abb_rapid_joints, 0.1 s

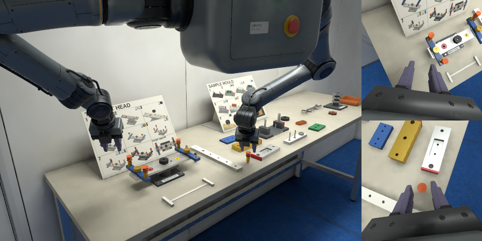R joints 28 49 -84 108 -46 -80 -9, 311 -296 81, 36 -41 -84, -75 -66 0, 41. L joints 83 88 -138 136 -7 -34 -105, 308 296 226, 47 -21 -86, -42 -91 0, 34. Torso joints 670. Base. Camera -585 478 618, 85 -42 -33, -45 -89 -3
T_ROB_R: MoveAbsJ [27.9,49.4,-83.8,107.7,-46.0,-80.4,-8.5], vmax, fine, tool0;
T_ROB_R: g_MoveTo 41.4;
T_ROB_L: MoveAbsJ [82.5,87.6,-137.8,135.5,-6.9,-34.3,-104.6], vmax, fine, tool0;
T_ROB_L: g_MoveTo 34.4;
Set_torso [669.5];
Set_base [0.0,0.0,0.0];

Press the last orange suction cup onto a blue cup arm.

T_ROB_R: MoveAbsJ [27.4,49.4,-83.0,107.7,-46.5,-80.3,-8.7], vmax, fine, tool0;
T_ROB_L: MoveAbsJ [82.6,87.6,-137.7,135.5,-7.0,-34.3,-104.5], vmax, fine, tool0;
Set_base [0.0,0.2,0.0];
